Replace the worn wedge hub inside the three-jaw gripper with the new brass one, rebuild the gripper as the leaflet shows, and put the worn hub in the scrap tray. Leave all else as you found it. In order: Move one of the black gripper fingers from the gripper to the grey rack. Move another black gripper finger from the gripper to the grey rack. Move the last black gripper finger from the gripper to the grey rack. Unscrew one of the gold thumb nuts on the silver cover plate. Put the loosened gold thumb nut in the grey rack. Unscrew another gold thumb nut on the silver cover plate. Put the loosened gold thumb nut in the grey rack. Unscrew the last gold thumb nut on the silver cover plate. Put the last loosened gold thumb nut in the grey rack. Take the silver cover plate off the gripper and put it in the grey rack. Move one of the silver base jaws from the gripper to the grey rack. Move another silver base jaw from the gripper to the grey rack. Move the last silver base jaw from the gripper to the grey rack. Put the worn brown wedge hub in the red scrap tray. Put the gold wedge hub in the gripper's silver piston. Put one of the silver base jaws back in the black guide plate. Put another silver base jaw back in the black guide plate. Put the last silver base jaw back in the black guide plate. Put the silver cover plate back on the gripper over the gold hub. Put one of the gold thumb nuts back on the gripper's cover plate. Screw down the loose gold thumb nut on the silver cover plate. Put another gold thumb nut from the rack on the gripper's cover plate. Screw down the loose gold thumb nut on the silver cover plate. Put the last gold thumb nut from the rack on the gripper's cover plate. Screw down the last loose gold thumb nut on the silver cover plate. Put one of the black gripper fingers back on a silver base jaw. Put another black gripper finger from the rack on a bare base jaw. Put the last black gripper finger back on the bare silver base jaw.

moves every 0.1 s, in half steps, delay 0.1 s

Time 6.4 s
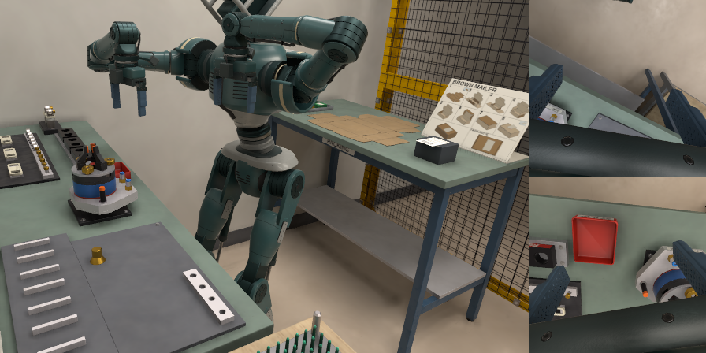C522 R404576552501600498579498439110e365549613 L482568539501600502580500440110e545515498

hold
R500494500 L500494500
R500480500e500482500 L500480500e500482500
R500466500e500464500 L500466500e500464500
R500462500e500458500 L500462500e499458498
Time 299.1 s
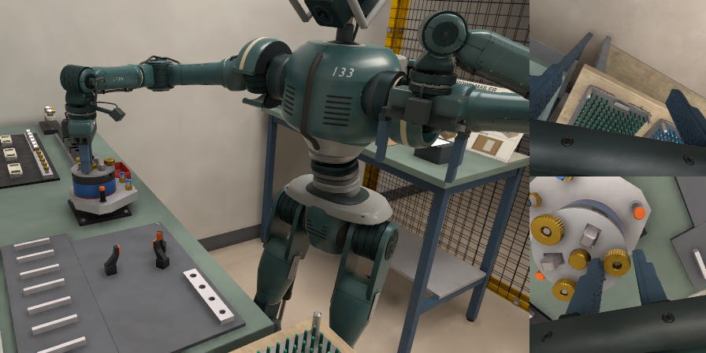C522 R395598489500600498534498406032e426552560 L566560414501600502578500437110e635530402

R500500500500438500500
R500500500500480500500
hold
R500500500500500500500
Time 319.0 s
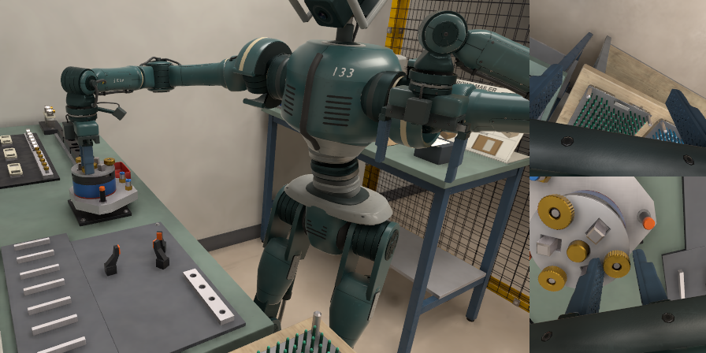C522 R396599489500600498560498420033e426552560 L566560414501600502578500437110e635530402

hold
hold
R498498501500516500468
R498498501500538500500
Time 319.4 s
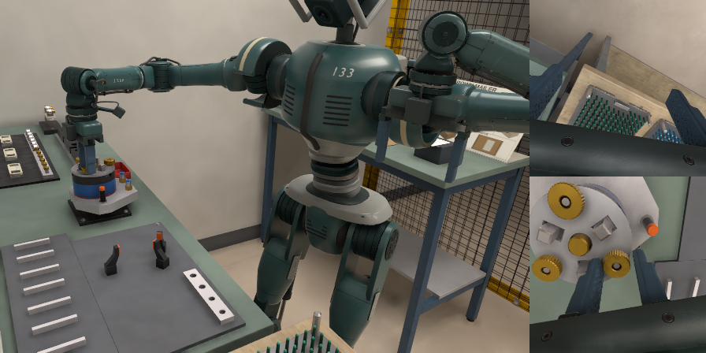C522 R396599489500600498567498426033e426552560 L566560414501600502578500437110e635530402

R500500500500568500500
R500500500500594500500e498496496
R500500500500606500500
R502500499500608500500
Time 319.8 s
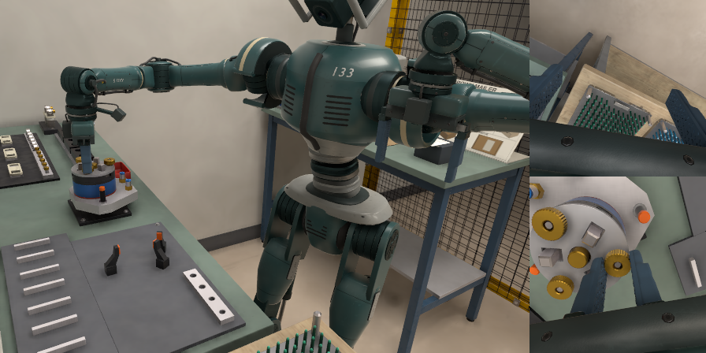C522 R395599490500600498525498403026e426552560 L566559414501600502578500437110e635530402

R502500499500608500500
R502500499500608500500
R502500499500610500500
R500500500500608500500
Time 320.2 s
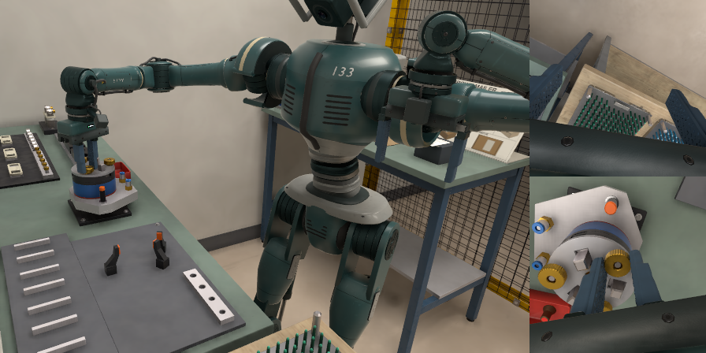C522 R394599491498600499446498416026e426553560 L566560414501600502578500437110e635530402

R500500500500608500500
R500500500500608500500
R500500500500608500500
R500502500500608500500
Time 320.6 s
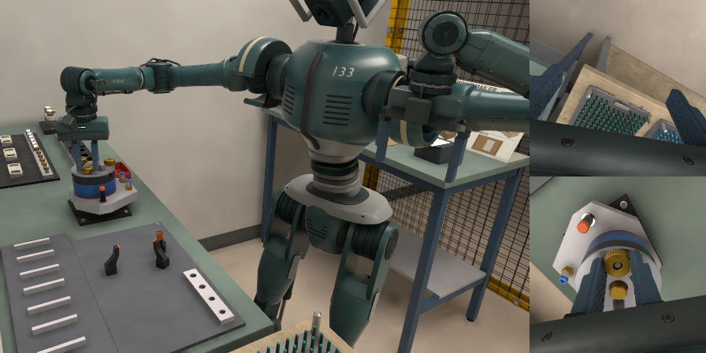C522 R394599493498600501401498483026e426553560 L566560414501600502578500437110e635530402

R500502500500610500500
R499502498500608500500e499498498
R499502498500608500500
R499502498500610500500
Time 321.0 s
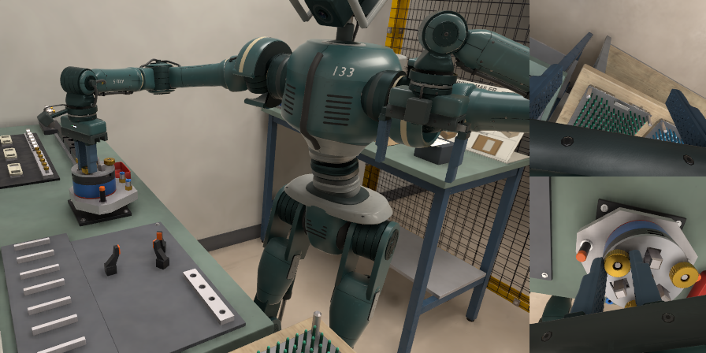C522 R395599493499600502415498553026e426554560 L566560414501600502578500437110e635530402

R499502498500610500500
R499502498500604500500
R500502500500578500500
R500500500500480500500
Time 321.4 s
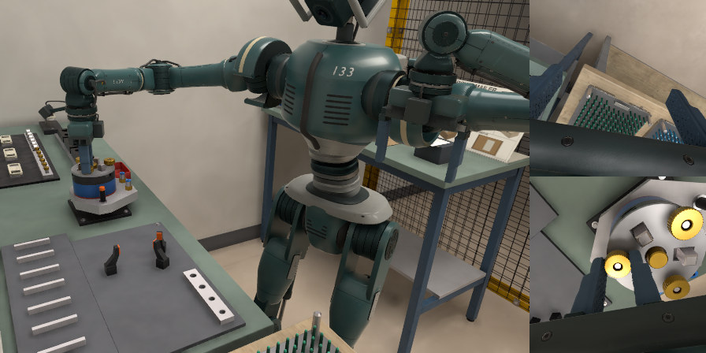C522 R397599493501600502489498599026e426554560 L566560414501600502578500437110e635530402

hold
hold
hold
hold
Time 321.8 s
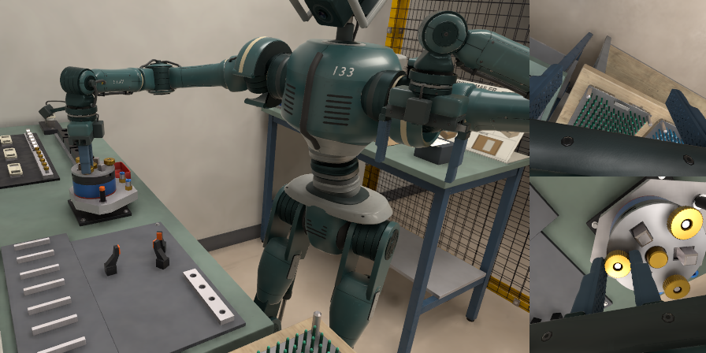C522 R397599493500600502481498598025e426554560 L566560414501600502578500437110e635530402

R500500500500498500515
R500500500500498500507
hold
hold
R500496500
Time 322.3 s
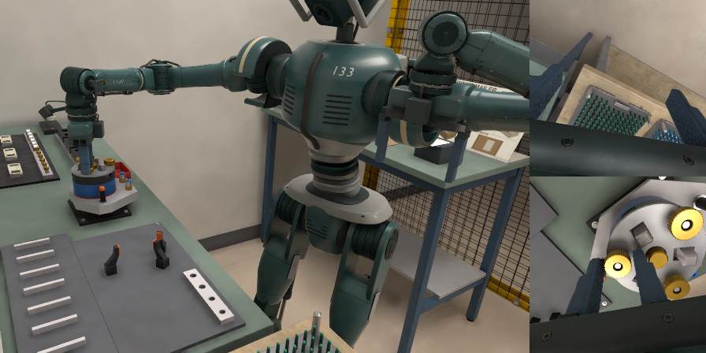C522 R397599493500600502480498598032e426554560 L566560414501600502578500437110e635530402

R501476497
R506460495500494500500
R522462481500478500500
R543476466500462500500
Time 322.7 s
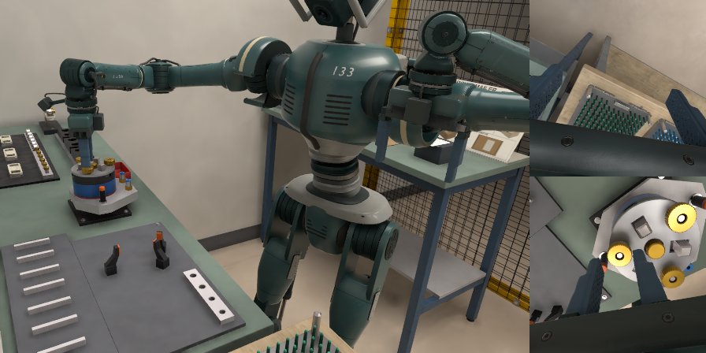C522 R398593492500600502476498597032e426553559 L566560414501600502578500437110e635530402

R564496449500450500500
R577514438500444500500
R582522436500440500500
R583524438500436500500
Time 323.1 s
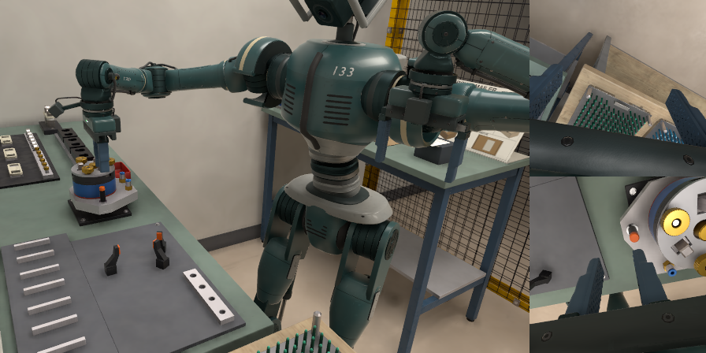C522 R412593481499600502441498581032e424555552 L566560414501600502578500437110e635530402

R582526436500434500500
R581526434499434498500
R581526434499436498500
R582528436500440500500
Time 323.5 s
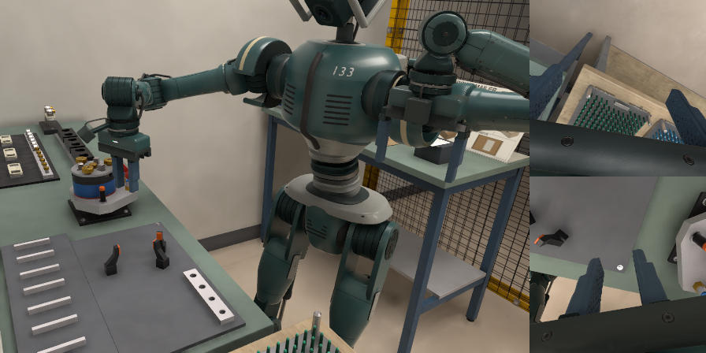C522 R429599466499600501409498542032e424561540 L566560414501600502578500437110e635530402

R581534439500444500500
R575540444500448500500
R554544461500460500500
R532542478499474498500
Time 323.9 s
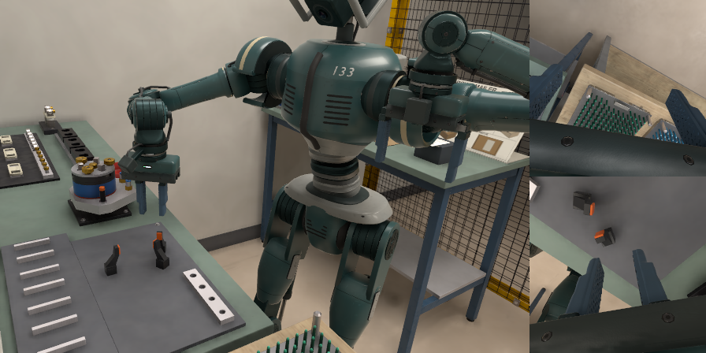C522 R445607453498600501400498501032e426567524 L566560414501600502578500437110e635530402

R512524492497488499500
R502508499
R500500500500500500500
hold
